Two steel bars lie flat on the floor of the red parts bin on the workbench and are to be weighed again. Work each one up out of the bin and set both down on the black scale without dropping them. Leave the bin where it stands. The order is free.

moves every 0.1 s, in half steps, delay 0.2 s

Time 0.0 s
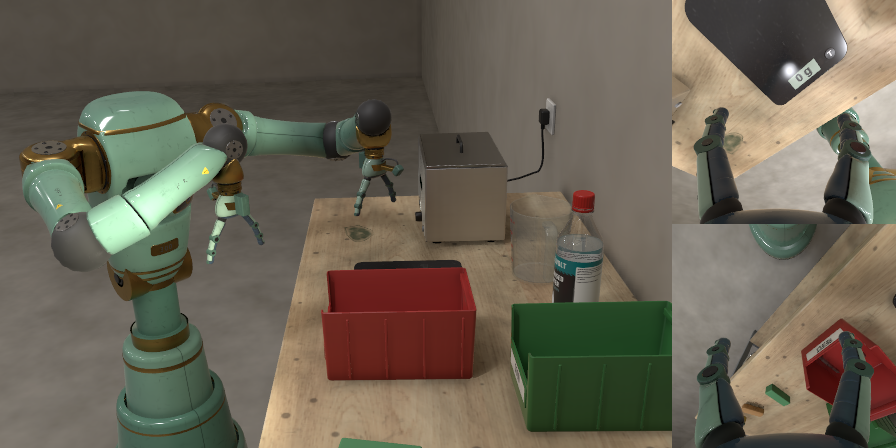C522 R455619517500600500574500567083t500451596i500549597e403601492 L514626580500600500426500433083t500550596i500451597e494608635

R496498501 L496498501
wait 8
L497498497500502500500
L497500482500518498500e507506480
L495500466499536496500e512504466
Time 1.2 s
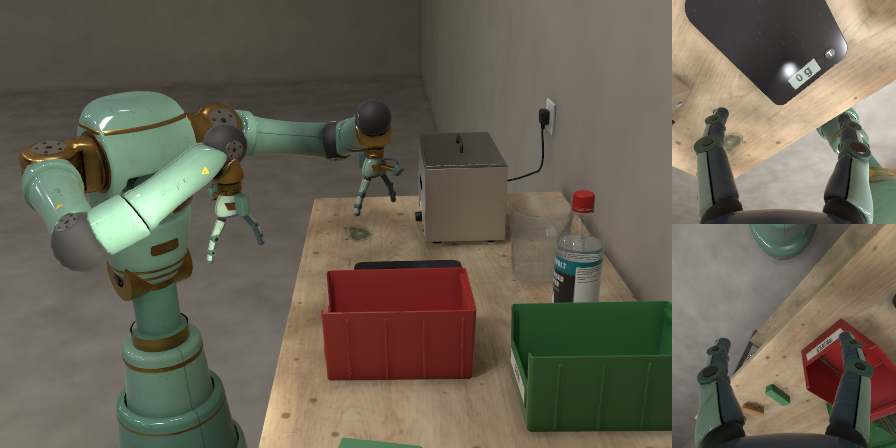C522 R455619517500600500574500567083t500451596i500549597e403601492 L514626580500600500426500433083t500550596i500451597e494608634

L496500452499548496500e516500457
L495500441499556496500e517492454
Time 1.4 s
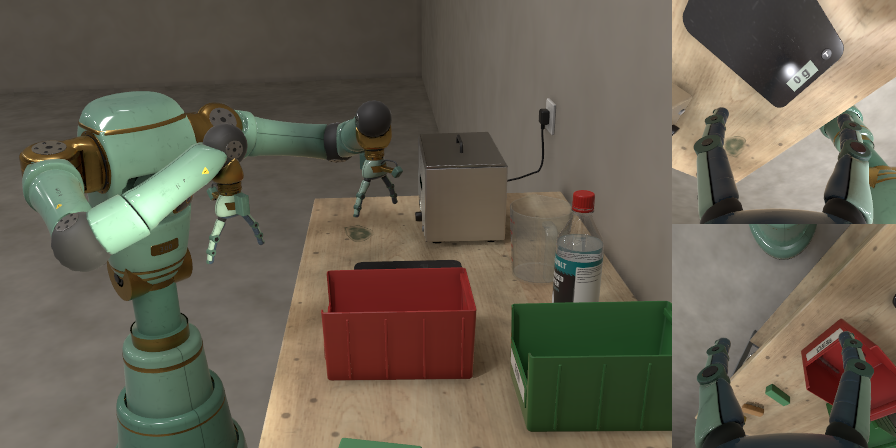C522 R455619517500600500574500567083t500451596i500549597e403601492 L514626576501600500418501443083t500550596i500451597e496609631

L497500439499562496500e517486452
L497500439499562496500e515482453
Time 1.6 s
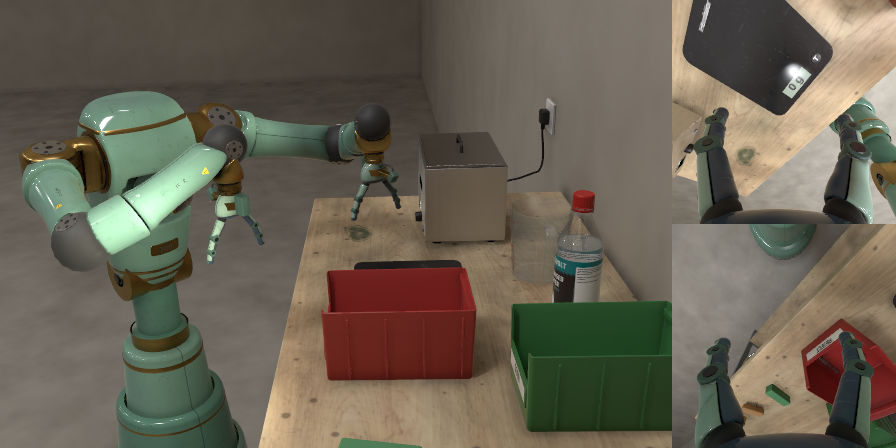C522 R455619517500600500574500567083t500451596i500549597e403601492 L514626570502600499408501461083t500550596i500451597e497608627

L497502439499560496500e514478451
L497502439500560494500e512476451
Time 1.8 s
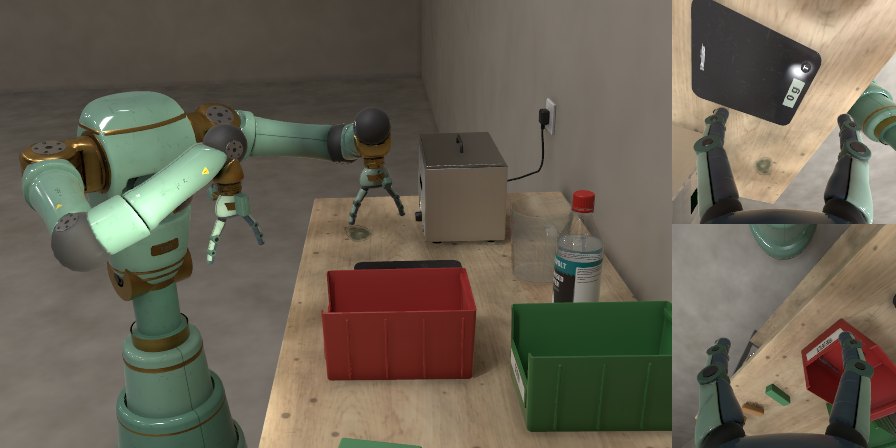C522 R455619517500600500574500567083t500450596i500549597e403601492 L514626564503600498401503483083t500550596i500451597e499606622

L497502439500562494500e509480448
L497500439500562494500t500496500i500505500e506490443
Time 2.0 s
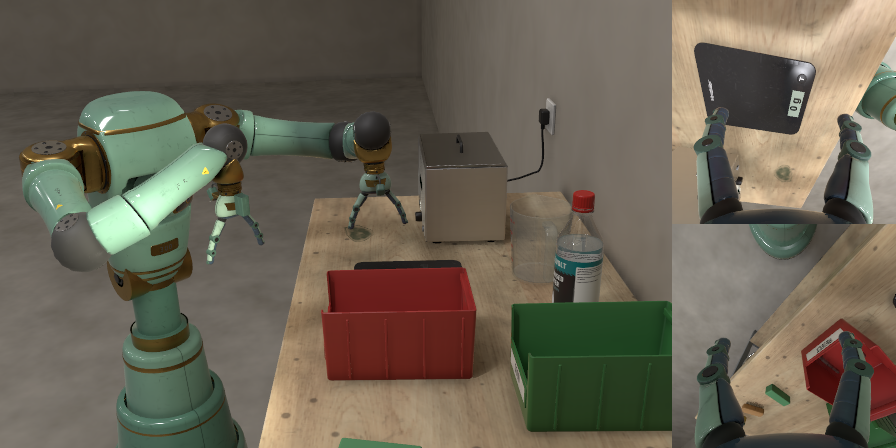C522 R455619517500600500574500567083t500450596i500549597e403601492 L514627557504600498400505505083t500550596i500451597e500603617

L497500439500560494500t500496501i500506502
L495500439500560494500t500491502i500513503
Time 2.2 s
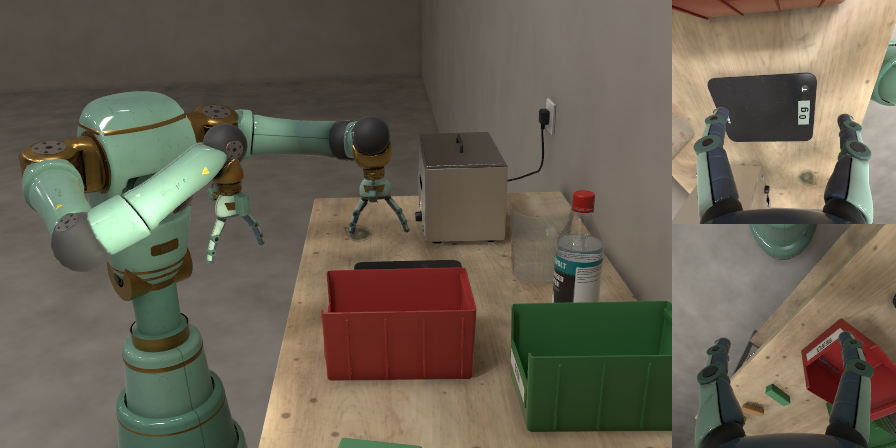C522 R455619517500600500574500567083t500450596i500549597e403601492 L514627550506600497404507528083t500549597i500452597e501602611

L495502439502562493500t500499500i500501500
L497502439502562493500t500496501i500506501
